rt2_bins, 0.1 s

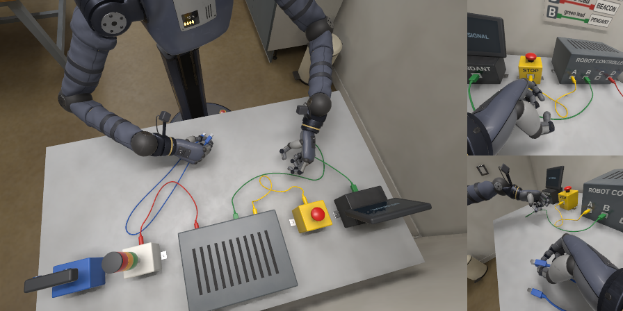R 363 -136 74, -30 68 -67, 93 37 -4, 2, tips 16 34 124, 16 58 126, 6 44 67, -10 41 59, -22 41 53. L 582 39 76, -12 -69 -72, -98 17 0, 14, tips 17 -27 106, 17 -68 108, 6 -44 74, -10 -40 66, -21 -40 59. Base. Camera 710 -274 826, -31 23 -92, 55 84 2

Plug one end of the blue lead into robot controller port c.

0 131 126 130 135 136 118 254 128 128 128 128 128 128 128 128 128 128 128 128 128 128 128 128 128 128 128 128 128 218 128 128 128 128 128 128 128 128 128 128 128 128 128 128 128 128 128 128
